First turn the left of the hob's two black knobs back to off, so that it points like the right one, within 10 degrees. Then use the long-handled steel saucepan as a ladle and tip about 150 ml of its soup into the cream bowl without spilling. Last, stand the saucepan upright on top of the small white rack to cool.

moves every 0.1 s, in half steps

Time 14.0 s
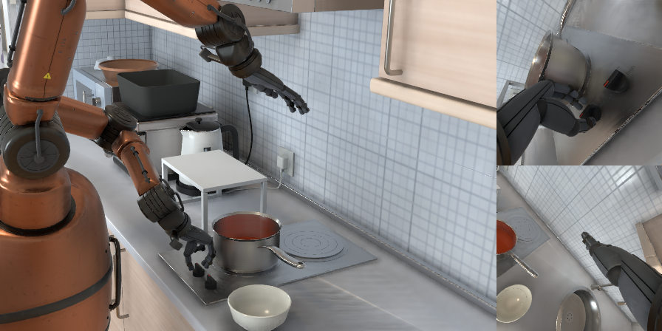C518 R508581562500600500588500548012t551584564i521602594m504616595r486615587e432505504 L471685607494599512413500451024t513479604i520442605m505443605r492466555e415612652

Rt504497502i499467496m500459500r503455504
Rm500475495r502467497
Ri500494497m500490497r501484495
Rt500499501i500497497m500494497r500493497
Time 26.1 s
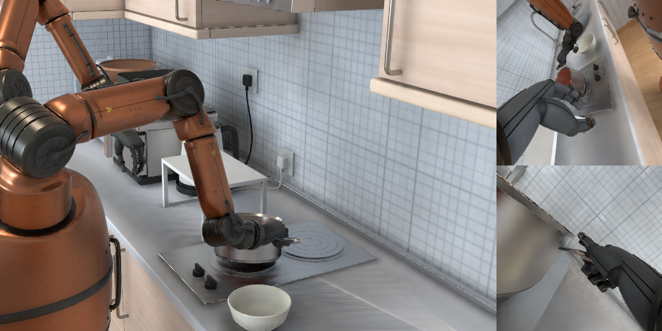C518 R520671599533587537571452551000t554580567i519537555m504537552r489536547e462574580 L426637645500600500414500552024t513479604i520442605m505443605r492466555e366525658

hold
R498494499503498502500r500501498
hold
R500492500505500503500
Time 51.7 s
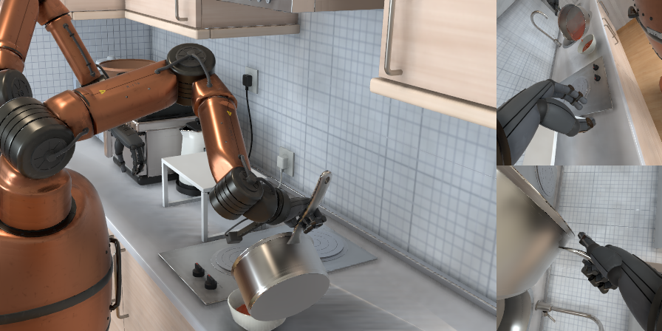C518 R534629525568572489537479591000t554581567i519535553m504535550r490535546e471560565 L426637644500600500414500552024t513479604i520442605m505443605r492466555e366525658

hold
hold
hold
hold
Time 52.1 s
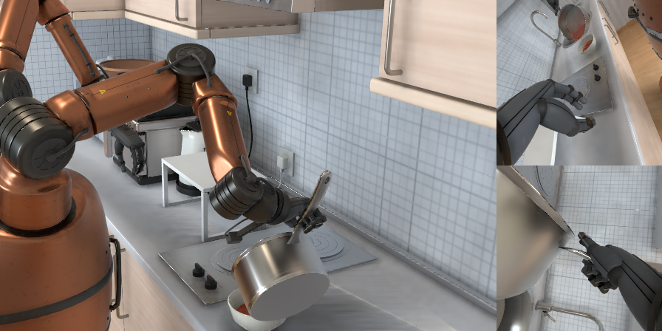C518 R534629525568572489537479591000t554581567i519535553m504535550r490535546e471560565 L426637644500600500414500552024t513479604i520442605m505443605r492466555e366525658

hold
hold
hold
hold
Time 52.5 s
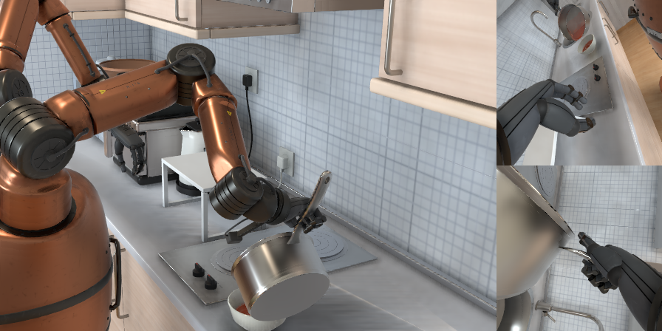C518 R534629525568572489537479591000t554581567i519535553m504535550r490535546e471560565 L426637644500600500414500552024t513479604i520442605m505443605r492466555e366525658

hold
hold
hold
hold
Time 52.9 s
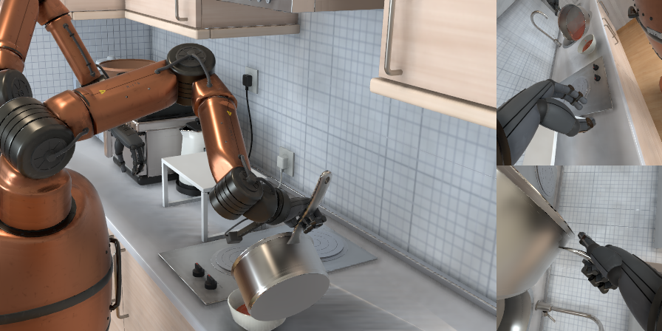C518 R534629525568572489537479591000t554581567i519535553m504535550r490535546e471560565 L426637644500600500414500552024t513479604i520442605m505443605r492466555e366525658

hold
hold
hold
hold
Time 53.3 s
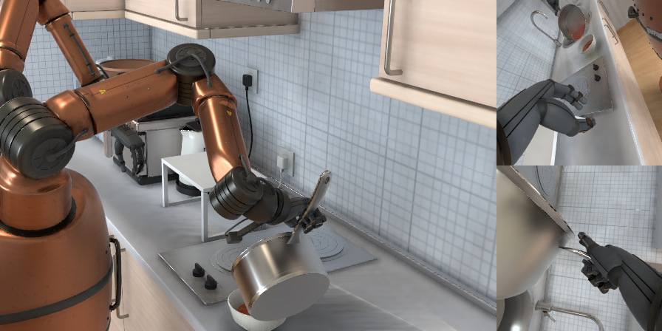C518 R534629525568572489537479591000t554581567i519535553m504535550r490535546e471560565 L426637644500600500414500552024t513479604i520442605m505443605r492466555e366525658

hold
hold
hold
hold
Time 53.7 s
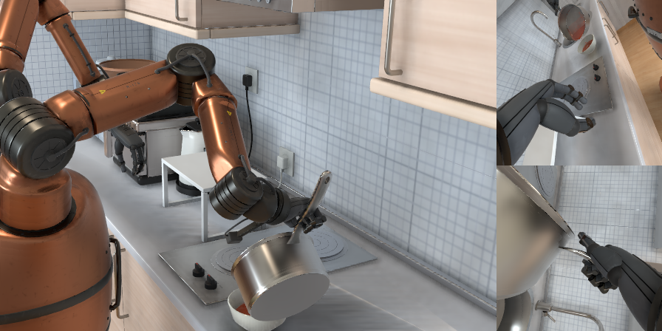C518 R534629525568572489537479591000t554581567i519535553m504535550r490535546e471560565 L426637644500600500414500552024t513479604i520442605m505443605r492466555e366525658

hold
hold
hold
hold
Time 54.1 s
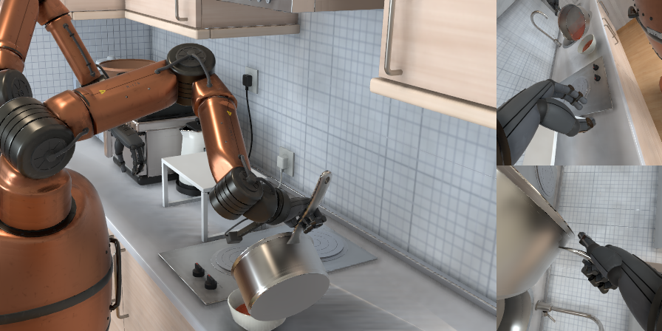C518 R534629525568572489537479591000t554581567i519535553m504535550r490535546e471560565 L426637644500600500414500552024t513479604i520442605m505443605r492466555e366525658

hold
hold
hold
hold
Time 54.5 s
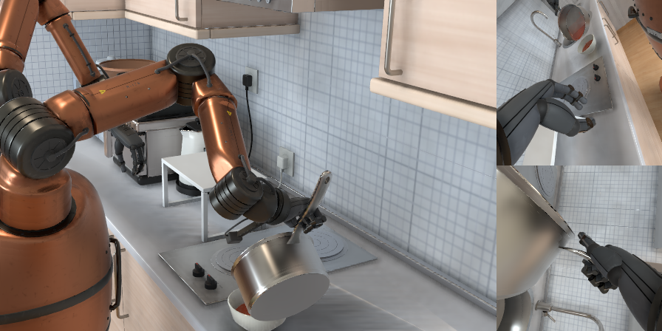C518 R534629525568572489537479591000t554581567i519535553m504535550r490535546e471560565 L426637644500600500414500552024t513479604i520442605m505443605r492466555e366525658

hold
hold
hold
hold
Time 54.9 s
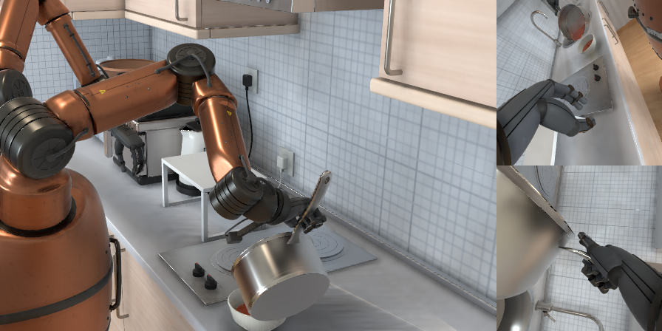C518 R534629525568572489537479591000t554581567i519535553m504535550r490535546e471560565 L426637644500600500414500552024t513479604i520442605m505443605r492466555e366525658

hold
hold
hold
hold
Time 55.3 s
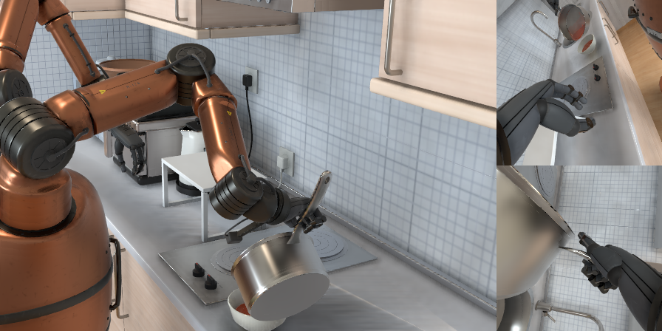C518 R534629525568572489537479591000t554581567i519535553m504535550r490535546e471560565 L426637644500600500414500552024t513479604i520442605m505443605r492466555e366525658

hold
hold
hold
hold
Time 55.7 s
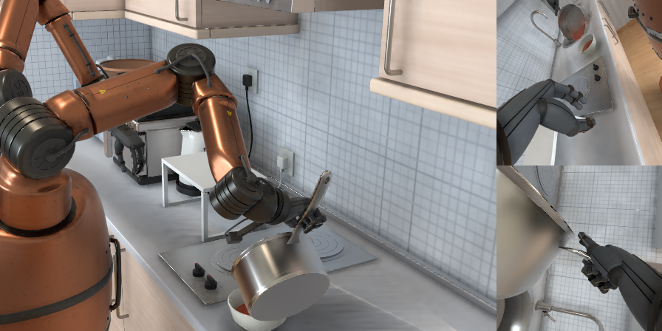C518 R534629525568572489537479591000t554581567i519535553m504535550r490535546e471560565 L426637644500600500414500552024t513479604i520442605m505443605r492466555e366525658

hold
hold
hold
hold
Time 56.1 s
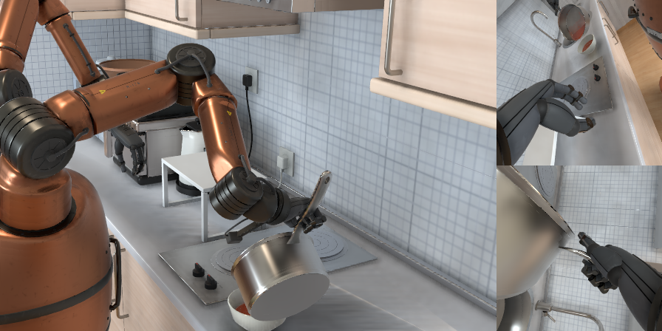C518 R534629525568572489537479591000t554581567i519535553m504535550r490535546e471560565 L426637644500600500414500552024t513479604i520442605m505443605r492466555e366525658

hold
hold
hold
hold
